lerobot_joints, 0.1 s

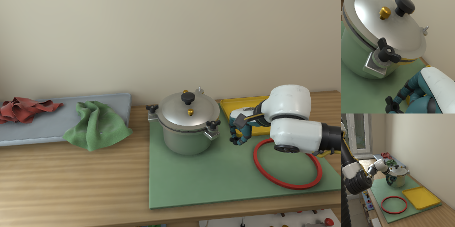R joints -26 34 114 0 -62 58, 321 -416 869, 0 0 -100, 82 -58 0, 4, tips 15 34 123, 15 61 125, 7 45 63, -10 43 56, -22 42 51. Torso joints 455. Base. Camera 233 46 1321, 46 -63 -62, -83 -56 -5
{"j1.pos": -25.9, "j2.pos": 34.3, "j3.pos": 114.0, "j4.pos": -0.5, "j5.pos": -61.7, "j6.pos": 58.0, "grip.pos": 4, "thumb_x.pos": 15.4, "thumb_y.pos": 33.9, "thumb_z.pos": 122.9, "index_x.pos": 15.5, "index_y.pos": 60.7, "index_z.pos": 125.1, "middle_x.pos": 6.8, "middle_y.pos": 44.7, "middle_z.pos": 63.0, "ring_x.pos": -10.1, "ring_y.pos": 43.1, "ring_z.pos": 55.7, "little_x.pos": -21.9, "little_y.pos": 41.6, "little_z.pos": 50.9, "t1.pos": 454.9, "forward.pos": 0.0, "left.pos": 0.0, "turn_left.pos": 0.0}

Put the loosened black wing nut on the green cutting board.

{"j1.pos": -25.3, "j2.pos": 27.0, "j3.pos": 107.5, "j4.pos": -6.3, "j5.pos": -56.5, "j6.pos": 56.9, "grip.pos": 0, "thumb_x.pos": 16.2, "thumb_y.pos": 43.2, "thumb_z.pos": 120.1, "index_x.pos": 17.1, "index_y.pos": 48.7, "index_z.pos": 121.1, "middle_x.pos": 6.8, "middle_y.pos": 44.8, "middle_z.pos": 63.1, "ring_x.pos": -10.2, "ring_y.pos": 43.4, "ring_z.pos": 55.4, "little_x.pos": -21.2, "little_y.pos": 40.8, "little_z.pos": 51.6, "t1.pos": 454.9, "forward.pos": 0.0, "left.pos": 0.1, "turn_left.pos": 0.0}
